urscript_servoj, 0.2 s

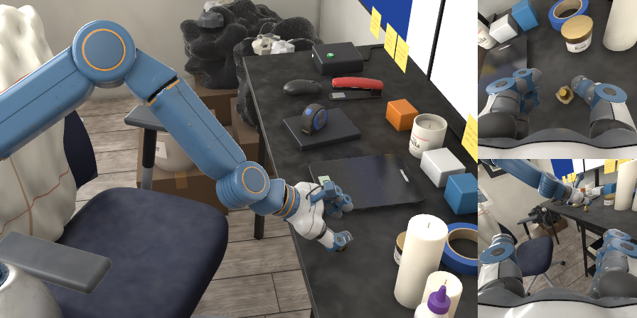R joints 32 40 3 135 85 66 -72, 387 -94 134, 42 90 -7, 84 -42 -35, 115, tips 0 -72 116, 15 70 117, -15 70 117. L joints 20 54 20 96 29 -33 14, 686 203 68, 83 4 -56, -12 -96 -26, 37, tips 0 30 116, 15 -29 117, -15 -29 117. Torso joints 132. Camera 443 -481 759, 7 80 -60, 99 -12 -4
servoj([0.5594, 0.6909, 0.0543, 2.3580, 1.4825, 1.1573, -1.2606]) # right
rq_move(0) # right
set_thumb([0.000, -0.072, 0.116]) # right
set_index([0.015, 0.070, 0.117]) # right
set_middle([-0.015, 0.070, 0.117]) # right
servoj([0.3442, 0.9413, 0.3542, 1.6764, 0.4978, -0.5813, 0.2431]) # left
rq_move(174) # left
set_thumb([0.000, 0.030, 0.116]) # left
set_index([0.015, -0.029, 0.117]) # left
set_middle([-0.015, -0.029, 0.117]) # left
set_torso([0.132])

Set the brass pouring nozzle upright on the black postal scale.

servoj([0.3562, 0.9843, 0.3595, 1.6642, 0.4575, -0.6040, 0.2625]) # left
rq_move(172) # left
set_thumb([0.000, 0.030, 0.115]) # left
